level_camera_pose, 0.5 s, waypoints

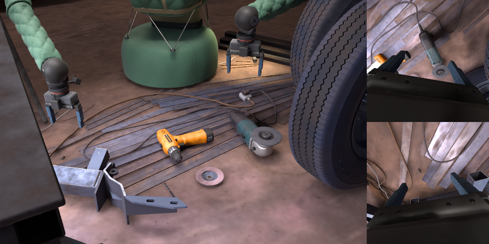R -456 741 1203, 0 100 0, 95 0 -31, 110. L 216 637 1376, 0 100 0, 95 0 -31, 110. Camera 909, -2 53 85, 100 3 0
R386685551500600500595500469110 L554659594500600500595500469110

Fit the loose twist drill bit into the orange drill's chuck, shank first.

R385685551 L548663586500600500588500452096
